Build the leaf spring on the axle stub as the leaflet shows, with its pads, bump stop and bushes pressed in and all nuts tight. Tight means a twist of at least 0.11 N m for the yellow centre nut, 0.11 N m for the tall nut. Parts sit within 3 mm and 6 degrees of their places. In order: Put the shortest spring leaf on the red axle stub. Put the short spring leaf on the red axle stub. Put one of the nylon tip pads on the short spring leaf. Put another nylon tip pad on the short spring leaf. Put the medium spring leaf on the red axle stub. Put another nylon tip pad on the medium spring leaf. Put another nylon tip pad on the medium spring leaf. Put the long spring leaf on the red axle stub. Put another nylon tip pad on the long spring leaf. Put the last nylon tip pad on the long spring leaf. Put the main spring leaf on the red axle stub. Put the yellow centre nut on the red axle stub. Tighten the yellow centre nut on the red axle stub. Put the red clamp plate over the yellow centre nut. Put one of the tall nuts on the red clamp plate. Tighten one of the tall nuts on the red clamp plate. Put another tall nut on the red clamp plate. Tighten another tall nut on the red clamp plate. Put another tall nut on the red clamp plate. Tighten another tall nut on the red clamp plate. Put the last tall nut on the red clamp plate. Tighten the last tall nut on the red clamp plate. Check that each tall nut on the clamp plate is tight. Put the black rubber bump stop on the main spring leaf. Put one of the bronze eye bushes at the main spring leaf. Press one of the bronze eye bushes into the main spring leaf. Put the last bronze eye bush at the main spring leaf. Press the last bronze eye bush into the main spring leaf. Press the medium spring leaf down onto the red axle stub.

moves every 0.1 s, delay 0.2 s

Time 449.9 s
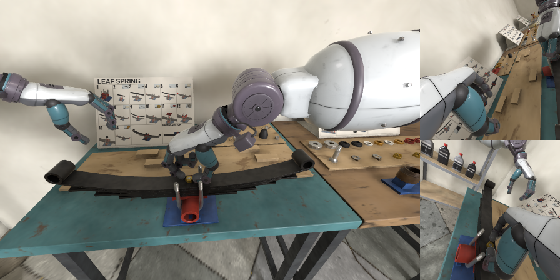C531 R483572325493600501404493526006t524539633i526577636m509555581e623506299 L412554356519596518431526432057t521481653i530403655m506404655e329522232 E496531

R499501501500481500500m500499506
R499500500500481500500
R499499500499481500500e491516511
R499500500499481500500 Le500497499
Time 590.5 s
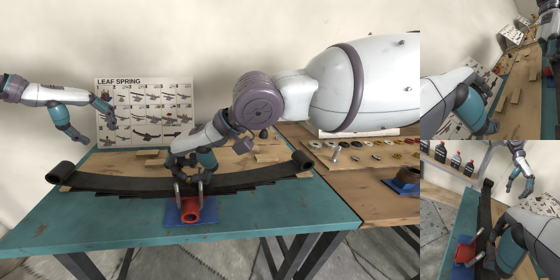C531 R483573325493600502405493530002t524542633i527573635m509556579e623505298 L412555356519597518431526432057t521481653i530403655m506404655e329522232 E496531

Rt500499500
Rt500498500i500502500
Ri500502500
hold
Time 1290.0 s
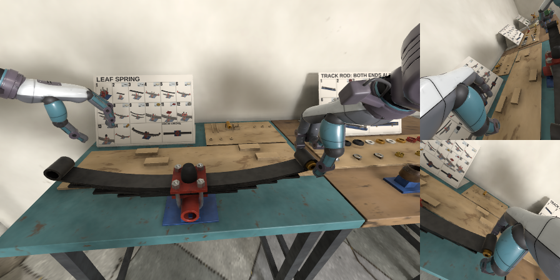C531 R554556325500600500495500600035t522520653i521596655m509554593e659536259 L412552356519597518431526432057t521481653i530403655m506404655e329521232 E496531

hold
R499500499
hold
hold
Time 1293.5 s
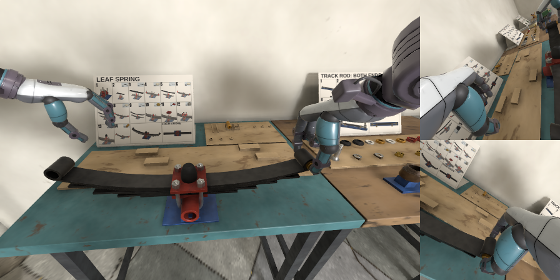C531 R554557328500600500495500600035t521519653i521596655m509554593e658537261 L412552356519597518431526432057t521481653i530403655m506404655e329521232 E496531

Rt500501500
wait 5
R500501501
hold
Rt499501501
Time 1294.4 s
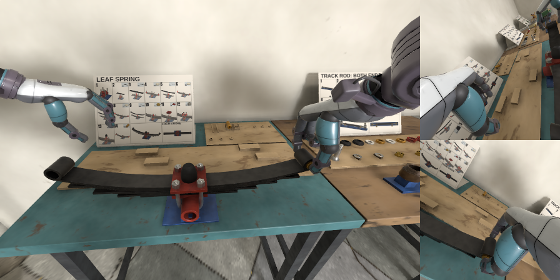C531 R554557328500600500495500600035t522520653i521596655m509554593e658537261 L412552356519597518431526432057t521481653i530403655m506404655e329521232 E496531

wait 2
Rt500501500
R500500501
R499499502
Rt500500499
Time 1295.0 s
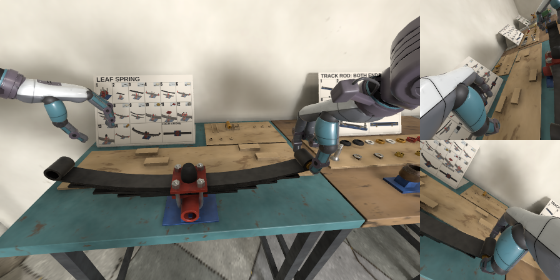C531 R554557328500600500495500600034t521520654i521596655m509554593e658537261 L412552356519597518431526432057t521481653i530403655m506404655e329521232 E496531

hold
hold
R500500501
hold
R500501501
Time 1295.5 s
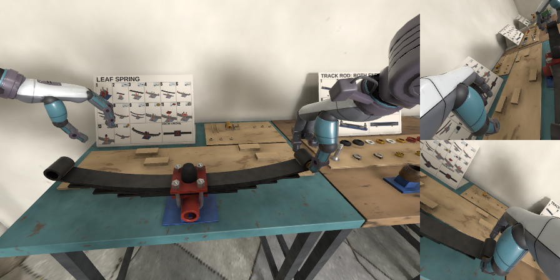C531 R554557329500600500495500600034t521520653i521596655m509554593e658537261 L412552356519597518431526432057t521481653i530403655m506404655e329521232 E496531

hold
R500500501
Rt501500501
hold
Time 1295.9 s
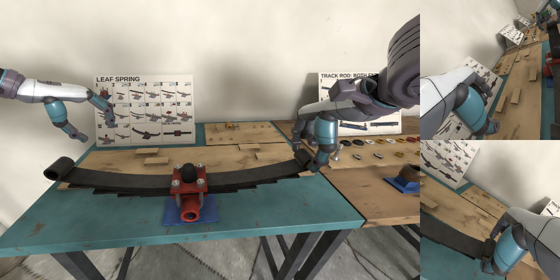C531 R554557329500600500495500600035t521520653i521596655m509554593e658537262 L412552356519597518431526432057t521481653i530403655m506404655e329521232 E496531

hold
R500500501
Rt500500499
R500501501
R500501501
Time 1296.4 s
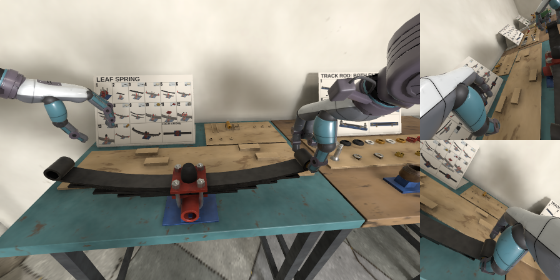C531 R554557329500600500495500600035t522519654i521596655m509554593e658537262 L412552356519597518431526432057t521481653i530403655m506404655e329521232 E496531

R500500501
hold
hold
R500500499
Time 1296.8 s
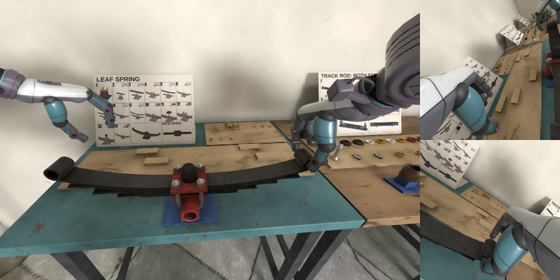C531 R554557330500600500495500600035t522519653i521596655m509554593e658537262 L412552356519597518431526432057t521481653i530403655m506404655e329521232 E496531

R500500497
R500499496
R500499496
R500500497
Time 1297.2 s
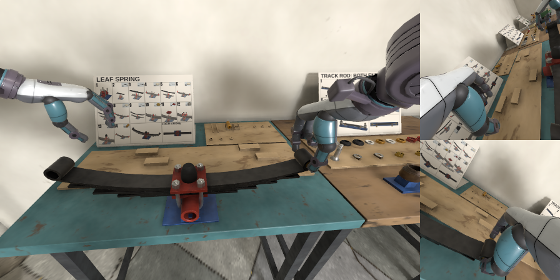C531 R554557329500600500495500600035t522519653i521596655m509554593e658537262 L412552356519597518431526432057t521481653i530403655m506404655e329521232 E496531

R500500498
R500500498
R500500499
hold
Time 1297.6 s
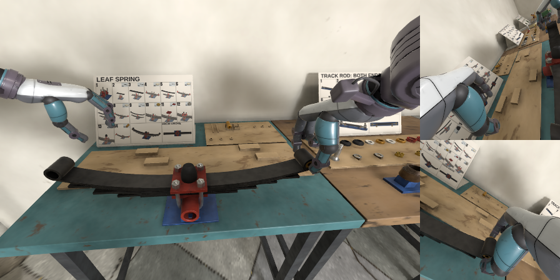C531 R553557328500600500495500600035t522519653i521596655m509554593e658537261 L412552356519597518431526432057t521481653i530403655m506404655e329521232 E496531

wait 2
R500500499
R500500498
R500500497
hold
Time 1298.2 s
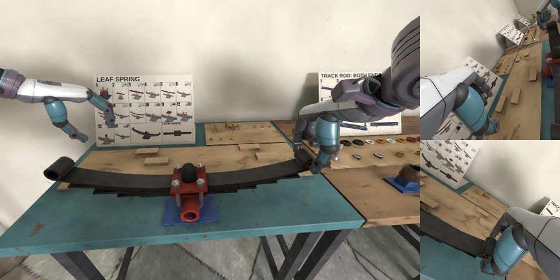C531 R553557328500600500495500600035t522519653i521596655m509554593e658537261 L412552356519597518431526432057t521481653i530403655m506404655e329521232 E496531

hold
hold
R501500499
hold
